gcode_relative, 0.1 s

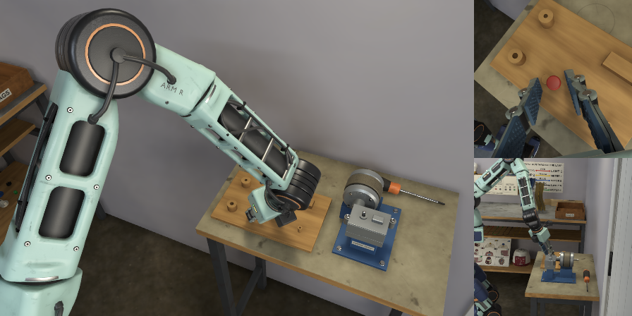R 454 -233 34, 43 26 -86, 54 -84 1, 38. Base. Camera -95 -310 773, 69 15 -71, 14 -99 -8

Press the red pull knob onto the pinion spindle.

G91 G1 X0.3 Y0.4 Z-0.7
